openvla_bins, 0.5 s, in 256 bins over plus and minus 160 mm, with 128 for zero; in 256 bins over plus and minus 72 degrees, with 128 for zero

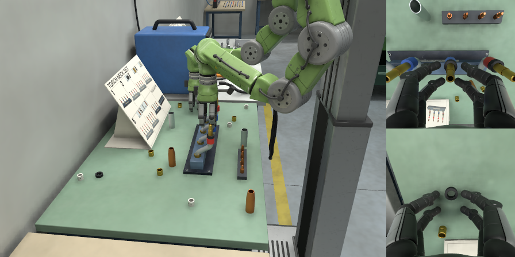R 15 -106 1619, 3 89 45, -13 45 -88, 40, tips 18 -28 147, 18 28 146, -18 28 146, -18 -29 146. L 54 -23 1190, 3 89 45, -17 45 -88, 38, tips 18 27 147, 18 -27 147, -18 -19 147, -18 16 146. Base. Camera 652, -3 -89 -45

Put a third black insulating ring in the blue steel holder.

128 128 128 128 128 128 62 128 132 128 128 123 128 128 124 127 128 132 127 128 128 128 128 128 128 81 128 126 128 128 131 128 128 128 128 128 129 128 128 128 128
